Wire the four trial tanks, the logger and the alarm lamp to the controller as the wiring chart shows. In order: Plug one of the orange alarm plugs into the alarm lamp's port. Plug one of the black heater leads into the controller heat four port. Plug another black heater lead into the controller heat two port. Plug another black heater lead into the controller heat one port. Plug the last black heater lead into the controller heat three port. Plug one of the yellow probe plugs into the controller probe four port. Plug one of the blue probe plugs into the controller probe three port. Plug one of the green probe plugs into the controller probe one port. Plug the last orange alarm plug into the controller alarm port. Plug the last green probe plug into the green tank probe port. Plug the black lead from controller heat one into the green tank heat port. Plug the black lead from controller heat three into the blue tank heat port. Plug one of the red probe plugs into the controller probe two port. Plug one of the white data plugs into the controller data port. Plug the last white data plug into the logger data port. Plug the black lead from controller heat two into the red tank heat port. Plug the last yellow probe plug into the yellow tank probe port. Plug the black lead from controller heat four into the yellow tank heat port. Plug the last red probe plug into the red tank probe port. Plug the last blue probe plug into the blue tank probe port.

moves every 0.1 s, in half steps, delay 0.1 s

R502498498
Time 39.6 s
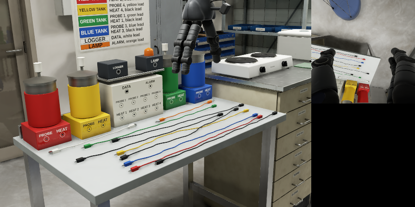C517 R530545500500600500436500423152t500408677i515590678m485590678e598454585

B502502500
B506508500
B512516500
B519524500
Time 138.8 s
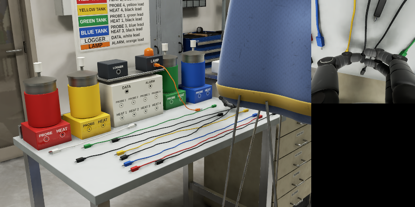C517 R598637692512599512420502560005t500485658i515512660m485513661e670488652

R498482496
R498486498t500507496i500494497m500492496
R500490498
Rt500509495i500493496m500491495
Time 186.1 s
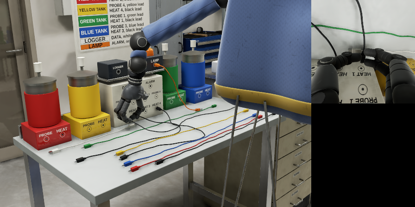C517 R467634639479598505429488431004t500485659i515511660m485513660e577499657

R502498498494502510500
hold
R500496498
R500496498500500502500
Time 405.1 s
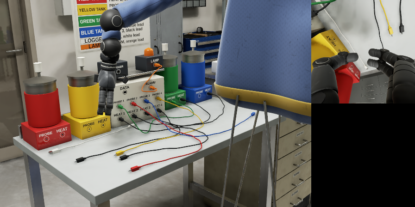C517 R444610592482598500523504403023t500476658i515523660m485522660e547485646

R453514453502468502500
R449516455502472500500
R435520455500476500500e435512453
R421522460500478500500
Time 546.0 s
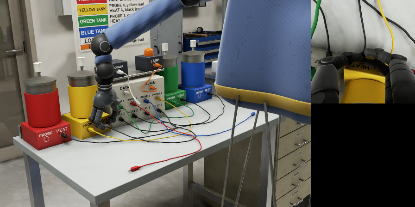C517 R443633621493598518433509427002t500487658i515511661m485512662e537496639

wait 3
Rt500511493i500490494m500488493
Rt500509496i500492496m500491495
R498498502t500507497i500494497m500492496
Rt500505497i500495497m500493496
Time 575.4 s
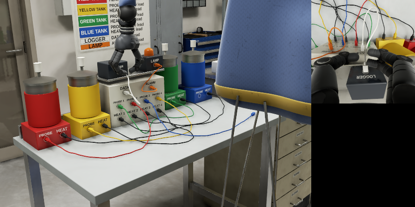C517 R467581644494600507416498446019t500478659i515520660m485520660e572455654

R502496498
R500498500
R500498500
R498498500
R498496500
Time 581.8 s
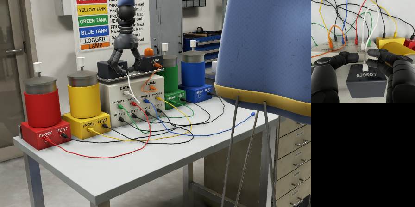C517 R466580645494600507416499446019t500478659i515520660m485520661e571455654

R504462484
R500474480m500500499
R489486466
R479494448
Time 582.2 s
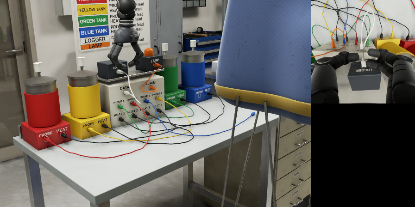C517 R467573642494600507416499446019t500478659i515520660m485520660e572451654

R469498429e454502485
R460496415
R452496405
R450498403e429504467
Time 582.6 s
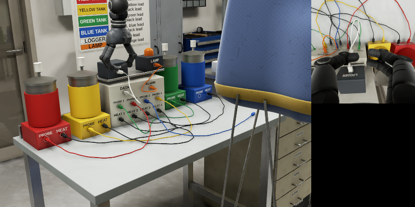C517 R459573627495600507416499446019t500478659i515520660m485520660e563450650

R446500409
R442500415
R443502427e431512463
R445508441
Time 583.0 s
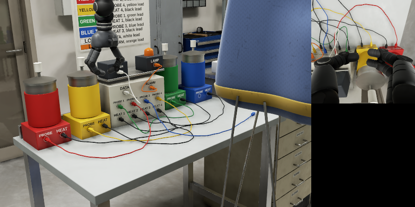C517 R447574608495600507416499446019t500478659i515520660m485520660e547451643

R445516445
R443528449e437528463
R443542451500500502500
R443550449
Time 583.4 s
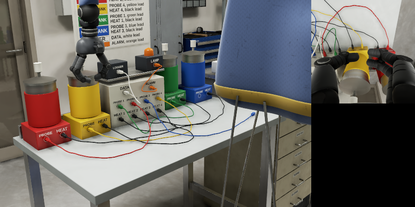C517 R435579597495600507416500446019t500478659i515520660m485520660e533455634

R445558449e439548457
R445562451500500502500
R449566455
R451568457
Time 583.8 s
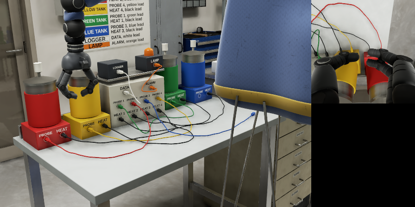C517 R422592587495600506416499446019t500478659i515520660m485520660e519464625

R455564461e453550455
R459562465
R459556469
R461552473
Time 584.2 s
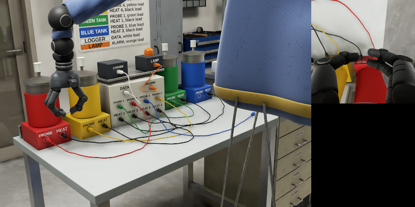C517 R413607579495600506416499446019t500478659i515520660m485520660e509475614

R460552477
R460554481e465548451
R462552487
R468548493
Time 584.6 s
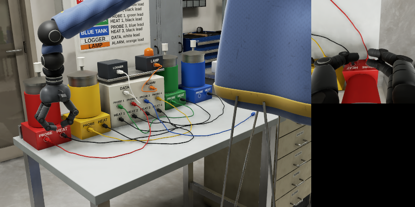C517 R404619575495600506416499446019t500478659i515520660m485520660e501484605

R478540500
R486532506
R490524508
R494518508
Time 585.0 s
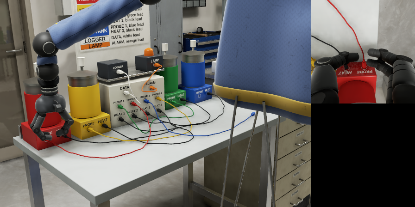C517 R399628576495600506416499446019t500478659i515520660m485520660e497492598

R496510504
R496504502
R498502500
hold
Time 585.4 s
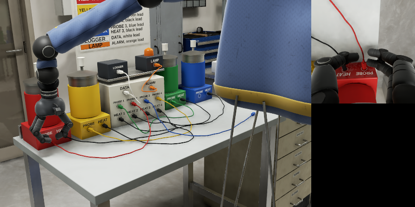C517 R398630577494600506416499446019t500478659i515520660m485520660e497495597

hold
R502496498
hold
R500500498
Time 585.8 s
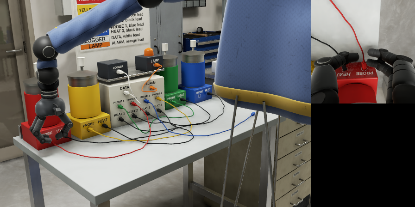C517 R398630577494600506416498446019t500478659i515520660m485520660e497495597

R498504500502502496500
R498508502506502494500
R498510502508500494500
R500510500506500494500e479510460
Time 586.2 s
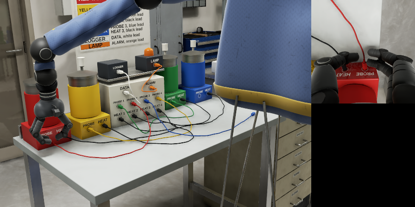C517 R397632578497600509416502447019t500478659i515520660m485520660e495496594

R502510502
R502506500
R502504500502500500500
R502504498
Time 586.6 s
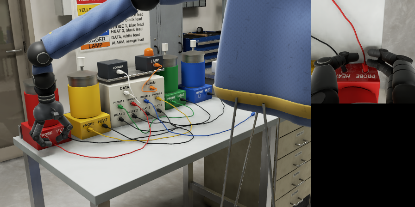C517 R397634579499599510416505447019t500478659i515520660m485520660e493497590

R502502498
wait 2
R502498498
R502498500
R502500500
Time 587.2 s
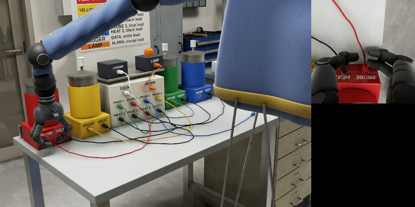C517 R397635579499599511416505447019t500478659i515520660m485520660e492498589

R500500502
hold
R500498502
R500498502
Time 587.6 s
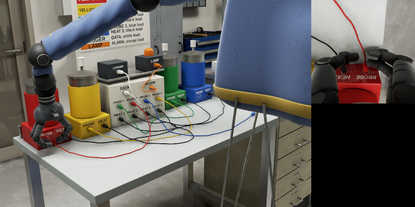C517 R397635579499599511416505447019t500478659i515520660m485520660e493498589

R498498502
hold
R498498502
R498498504m500500501
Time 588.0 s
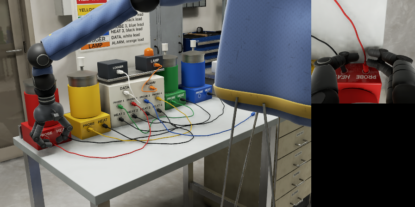C517 R397636580499599511416505447019t500478659i515520660m485520660e492498589

R496496504
R496496506
Rm500501501
R498498506
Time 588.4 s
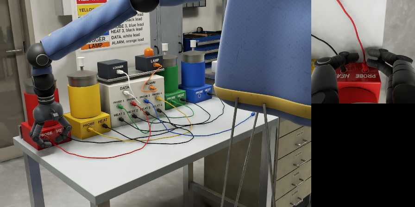C517 R396635580499599511416505446019t500478659i515520660m485520660e492499588

R498500506
hold
hold
Rm500498500
hold
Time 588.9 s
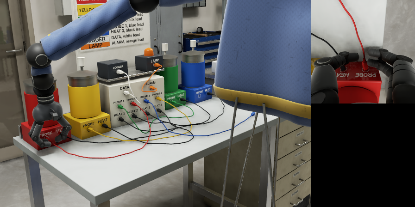C517 R396635581499599511416505447020t500478659i515520660m485522661e492499588

hold
R502498498m500497499
R504498496
R506498494
R506496492m500497499
R508494492
R506492492m500497499
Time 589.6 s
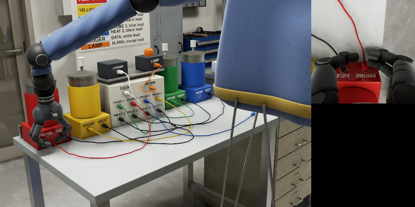C517 R396635580499599511416505447019t500478659i515520660m485521660e492499588

R506490496
R504490498m500500501
R504492500m500501501
R504494498m500502500
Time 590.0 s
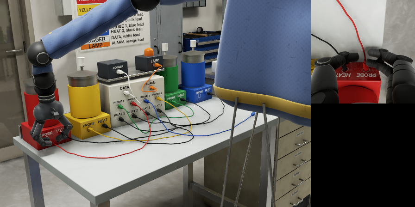C517 R397634580499599511416505447018t500478659i515520660m485518660e493497590

Rm500501500
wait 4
R500496498
hold
R500496500
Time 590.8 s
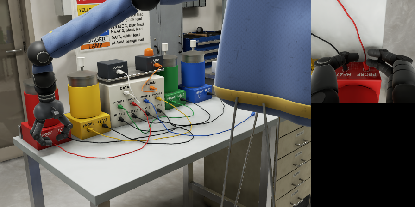C517 R397633580499599511416505447019t500478659i515520660m485520660e493497590

hold
R500496502
hold
R498496500
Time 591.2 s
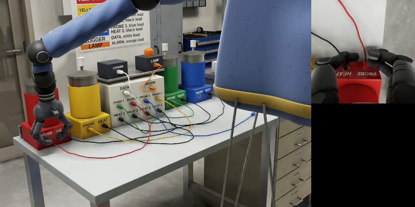C517 R397633580499599511416505447019t500478659i515520660m485520660e493497590

R498498502
R498498504
Rm500501500
R496496506
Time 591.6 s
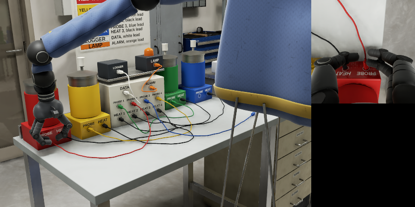C517 R397633580499599511416505446019t500478659i515520660m485519660e493497590

hold
Rm500502501
R496498506
hold
hold
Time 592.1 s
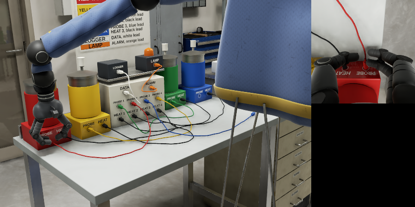C517 R396633580499599511416505446018t500478659i515520660m485519659e492497589

Rm500503502
R498496508
Rm500504503
R500496504
R500496500
R504496496
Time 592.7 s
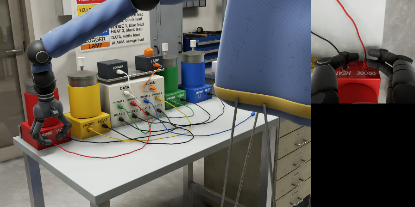C517 R397633580499599511416505446019t500478659i515520660m485520660e492497589

R506494490
R508488486m500502501
R510482482m500499499
R510470486m500498499
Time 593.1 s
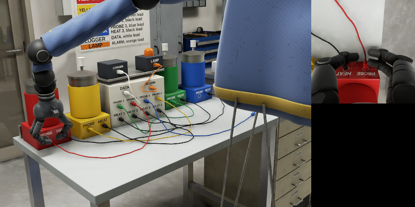C517 R398632579499599511416505447020t500478659i515520660m485522662e493496591

R508460488m500498498
R512456488500502500500e498472506
R524462484500504498500
R544464479500506498500
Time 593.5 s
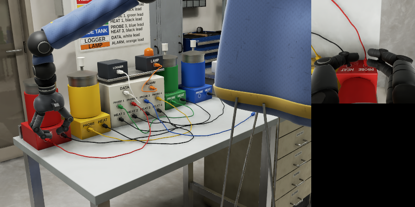C517 R400624576499599511415505447019t500478659i515520660m485520660e494490594

R563466473500508500500
R581466470500508500500
R593468468500508498500
R603472470500508498500e539478553
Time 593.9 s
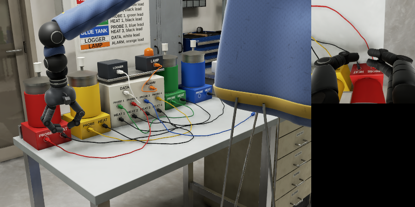C517 R415617571499599512412505452019t500478659i515520660m485520660e500484604

R608476476500508498500
R600484486500510498500
R592492494498510498500
R586494502498512498500
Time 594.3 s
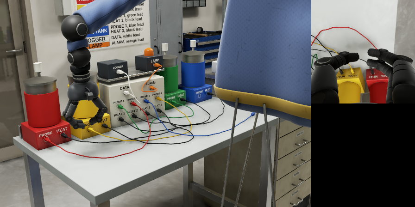C517 R436613567499599512409504458019t500478659i515520660m485520660e510480616

R586494508500514496500e539494541
R586496512502516496500
R586496516502516498500
R588496518500516498500
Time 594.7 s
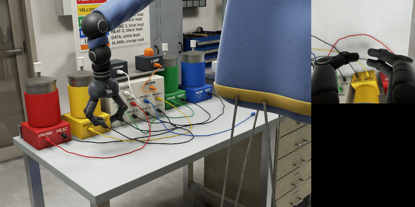C517 R455612570501599513405505468019t500478659i515520660m485520660e520478626

R588490522500516498500
R589492526500516498500
R589494528502516498500e543448529
R589496532502516500500
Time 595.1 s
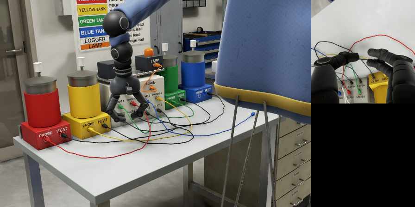C517 R474611575502599512402505480019t500478659i515520660m485520660e532479637

R585494534502516500500e563476539
R591502536500516498500
R587494540500516498500
R585492540500516498500e579496540
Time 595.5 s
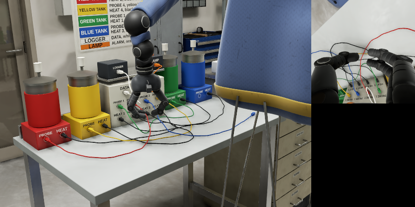C517 R493610584503599513400505491019t500478659i515520660m485520660e545472644

R583498538502516498500
R581498538502516498500e581498536
R577496540502514500500
R579500544502514500500
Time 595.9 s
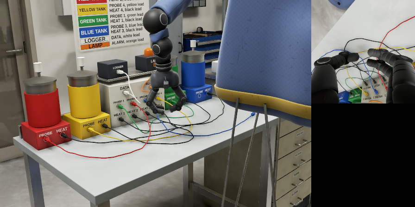C517 R511610593505599513400505503019t500478659i515520660m485520660e562471653

R579502546500516498500
R577500548500516498500
R577500550502514500500
R579502550502514500500
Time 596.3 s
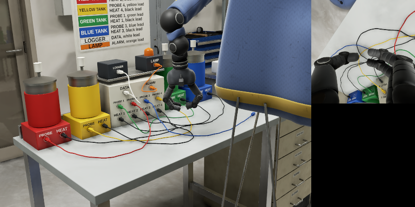C517 R528611604506599513401505514019t500478659i515520660m485520660e583472660

R579502550502514500500
R579502552502516498500
R579502552502516498500
R577502554502514500500e618502500
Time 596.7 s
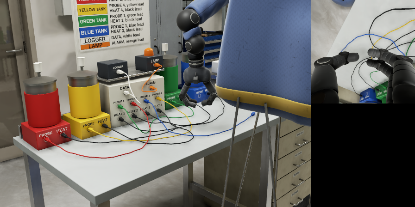C517 R545612616508599513403505525019t500478659i515520660m485520660e607474663

R577500554502514500500
R577496552502514500500
R575498553502514500500e616504486
R575504555502514500500
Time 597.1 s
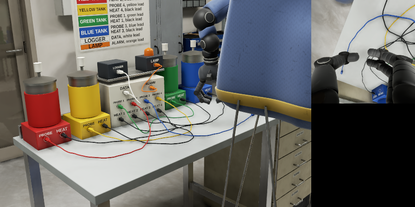C517 R563612628509599512407504536019t500478659i515520660m485520660e634475662

R575506555502516500500
R573506551502516498500
R569500551502514500500
R565502549502514500500
